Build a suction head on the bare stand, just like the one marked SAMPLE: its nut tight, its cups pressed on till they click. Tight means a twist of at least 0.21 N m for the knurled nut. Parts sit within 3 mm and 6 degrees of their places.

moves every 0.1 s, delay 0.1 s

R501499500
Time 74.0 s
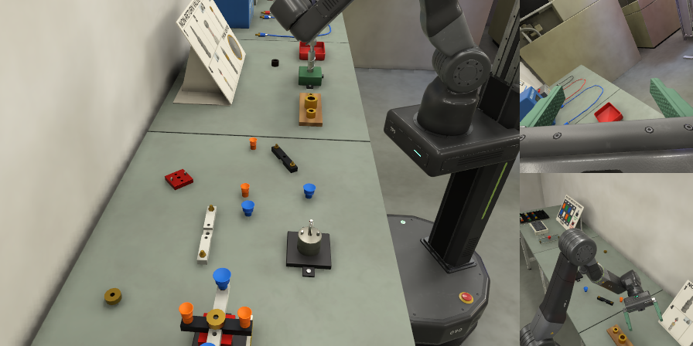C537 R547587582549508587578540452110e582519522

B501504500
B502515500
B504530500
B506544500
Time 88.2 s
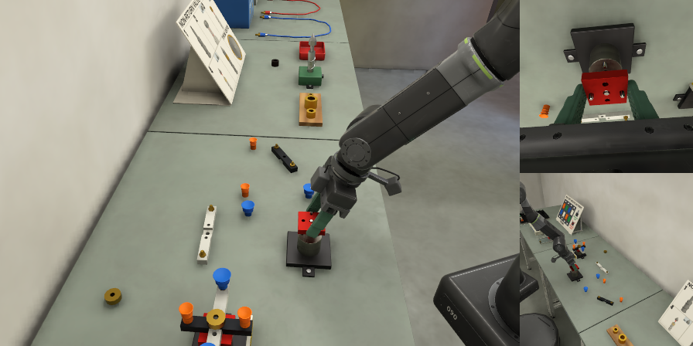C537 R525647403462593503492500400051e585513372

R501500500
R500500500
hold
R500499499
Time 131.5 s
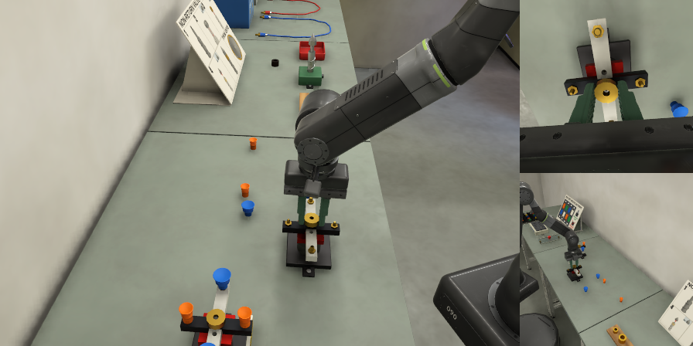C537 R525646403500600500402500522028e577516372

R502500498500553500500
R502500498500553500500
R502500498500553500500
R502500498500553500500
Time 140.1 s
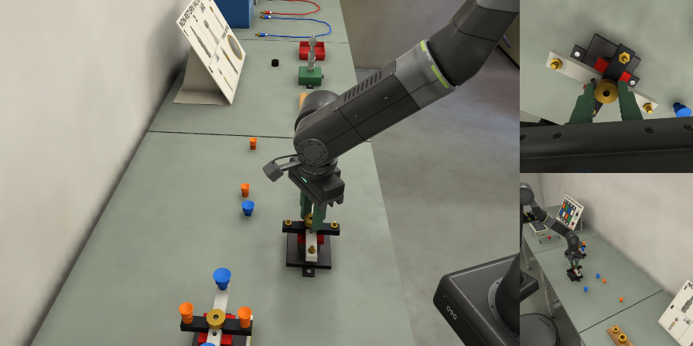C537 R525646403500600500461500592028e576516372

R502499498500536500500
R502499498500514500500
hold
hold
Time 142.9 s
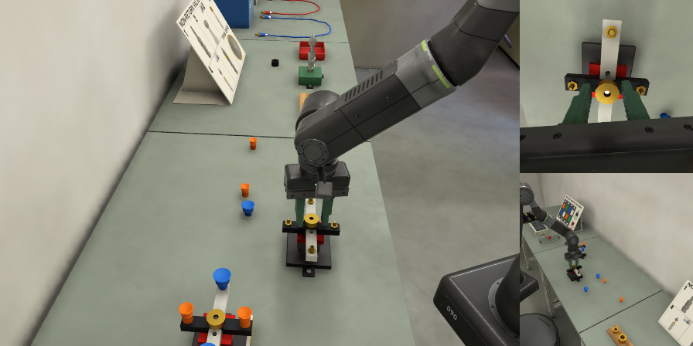C537 R525646402500600500402500482038e577516372

R501500500500445500500
R501500500500445500500
R501499499500446500500
R501499499500446500500
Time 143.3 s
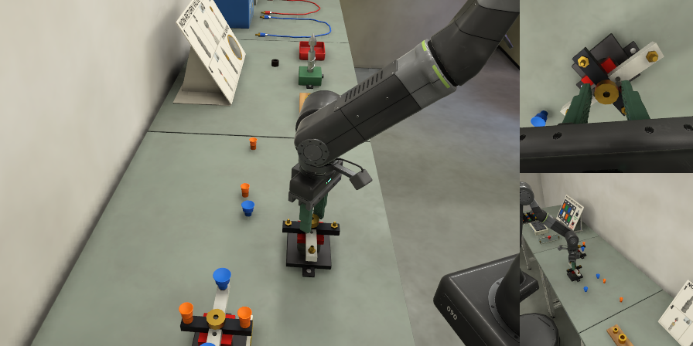C537 R525646402500600500448500415038e577516372

R501499499500445500500
R500500500500445500500
R500500500500445500500
R501499500500445500500
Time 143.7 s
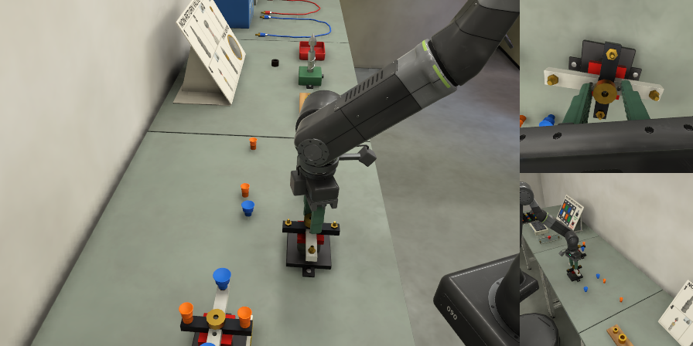C537 R525646402500600500528500404038e577516372

R501499499500445500500
R501499499500445501500
R501500499500445501500
R501500500500445500500
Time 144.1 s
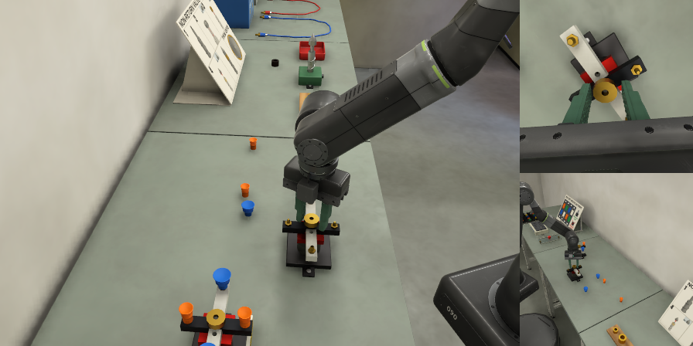C537 R525646402500600500590500457038e577516372

R501499500500445500500
R501499500500446500500
R501499499500446500500
R501500499500445500500
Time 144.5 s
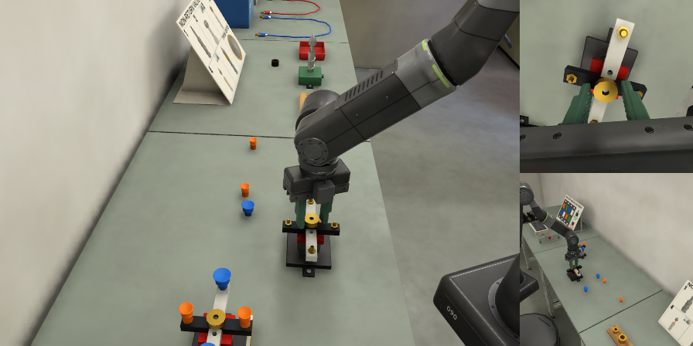C537 R525646403500600500593500537038e577516372

R501500499500447500500
R501499499500466501500
R500499500500488501500
hold
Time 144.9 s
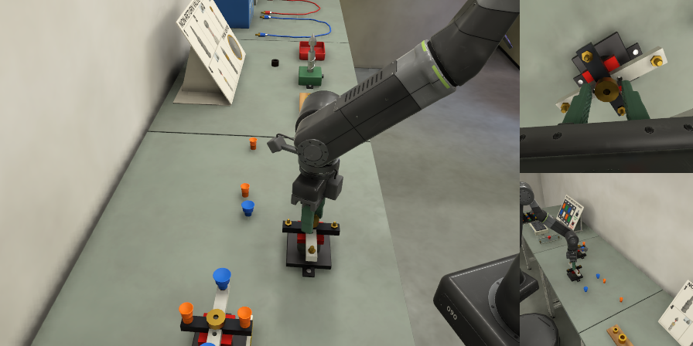C537 R525646402500600500546500589038e577516372

R501500499500500500462
hold
hold
R501499500
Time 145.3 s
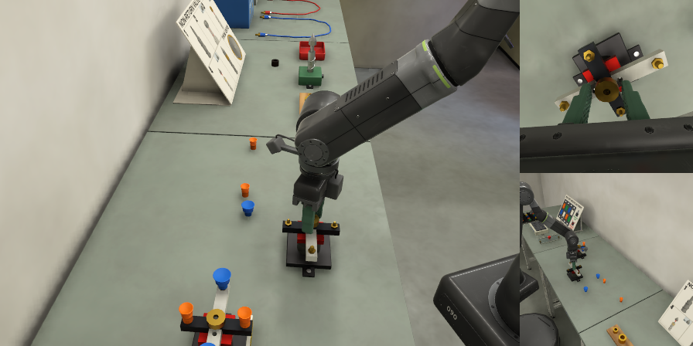C537 R525646402500600500544500590037e577516372

hold
hold
R500499499500503500500
R500499499500521500500
R500499499500542500500
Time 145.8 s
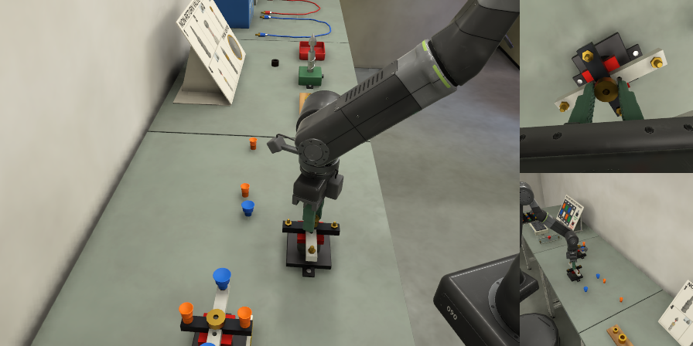C537 R526646402500600500550500587029e577516372

R500499499500553500500
R501499500500555500500
R501499500500555500500
R501499500500555500500
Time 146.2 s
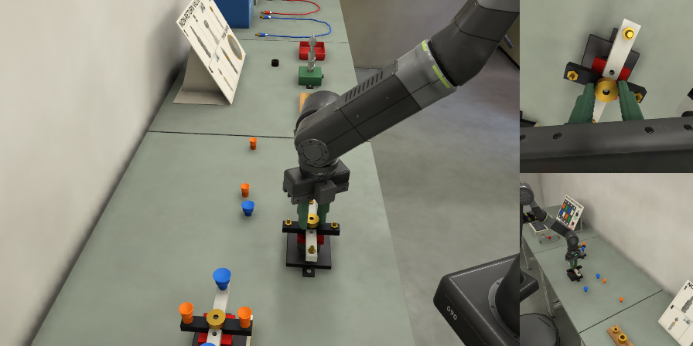C537 R525646402500600500597500526029e577516372

R502499500500555500500
R502499500500555500500
R502499500500555500500
R503499500500555500500
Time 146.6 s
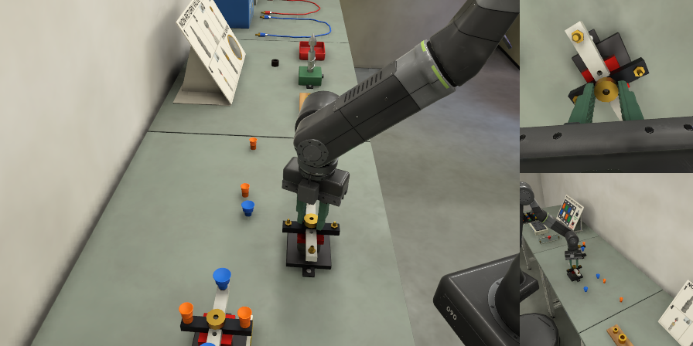C537 R525646402500600500584500446029e576516372

R503499500500555500500
R503499499500555500500
R504499499500555499500
R504499499500555499500
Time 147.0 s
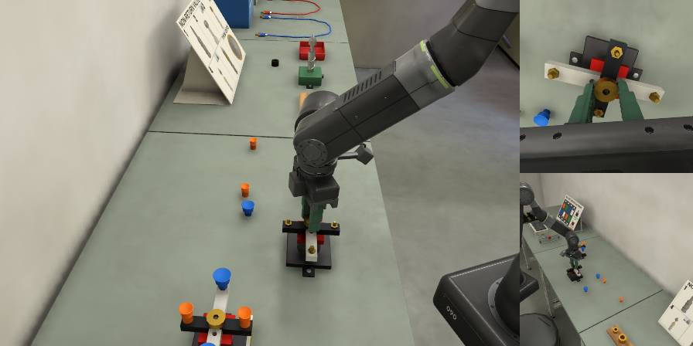C537 R525646403500600500516500401029e576516372

R504499499500555500500
R504499498500555500500
R504499498499555500500
R504499497499555499500
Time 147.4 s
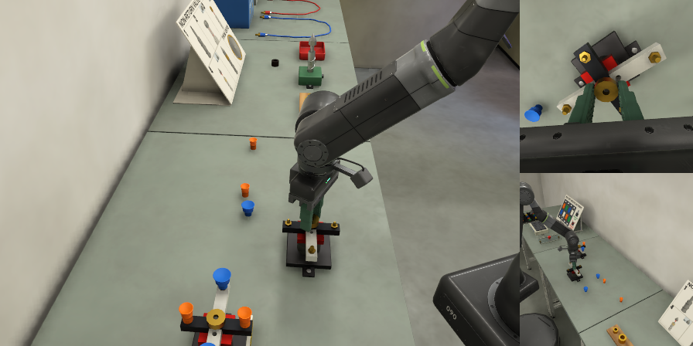C537 R525646403499600501438500422029e576516372

R503499497499555499500
R503499497499555500500
R503499497499555500500
R502499497499555500500
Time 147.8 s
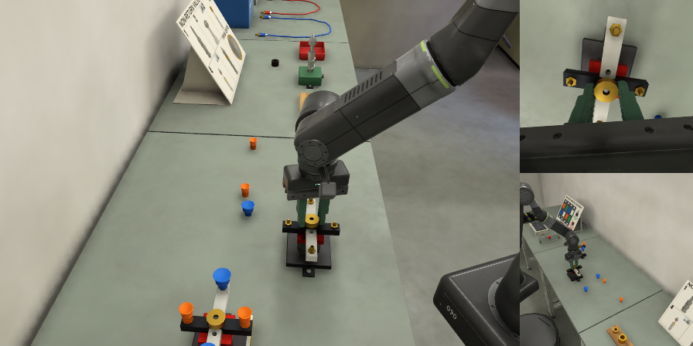C537 R525646403500600501400500494029e576516372

R502499497499555500500
R502499497499555500500
R501499497500555500500
R501499497500555500500
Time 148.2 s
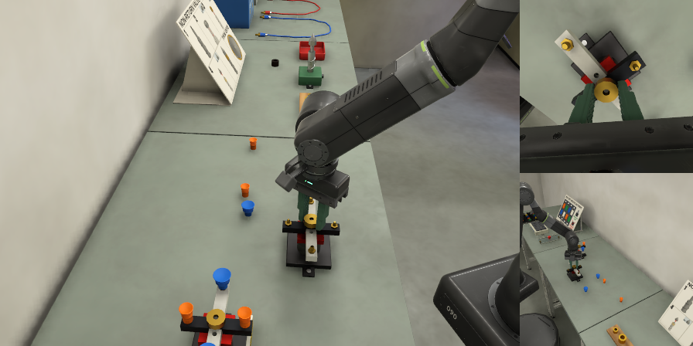C537 R525646403500600500429500570029e576516372

R501499497500555501500
R501499498500552501500
R501499498500534501500
hold
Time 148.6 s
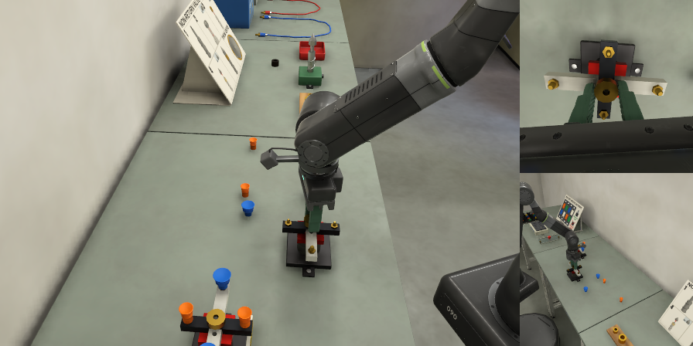C537 R525646403500600500498500600029e576516372

R501499498500502500500
hold
hold
R501499499500500500500
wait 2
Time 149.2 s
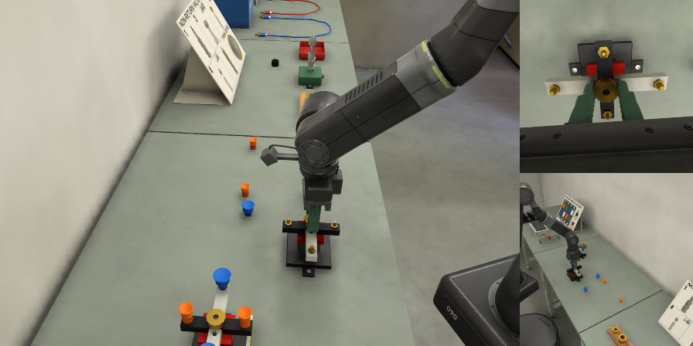C537 R525646403500600500504500600029e576516372

hold
R501499499500500500514
R501499499500500500509
hold
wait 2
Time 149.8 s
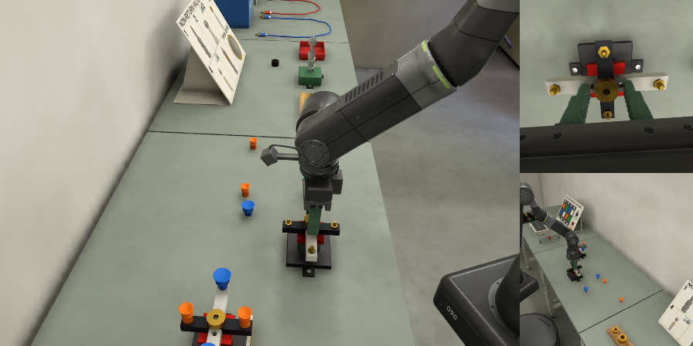C537 R526646403500600500504500600038e576516372

hold
R501500500500499500500
R501500499500482500500
R500499499500460500500
R500499499500449500500
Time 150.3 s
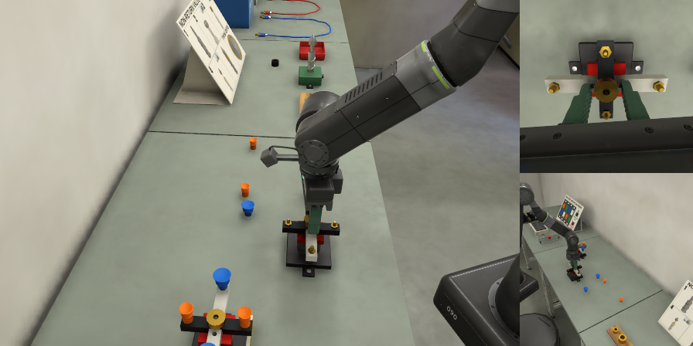C537 R526646403500600500493500600038e576516372

R501499499500446500500
R501499499500445500500
R501499499500445500500
R501500499500445500500
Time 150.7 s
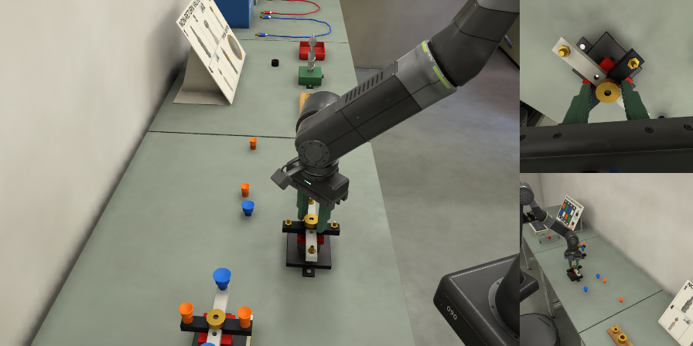C537 R525646402500600500423500564038e576516372

R501500500500445500500
R501499500500445500500
R501499500500445500500
R501499499500445500500
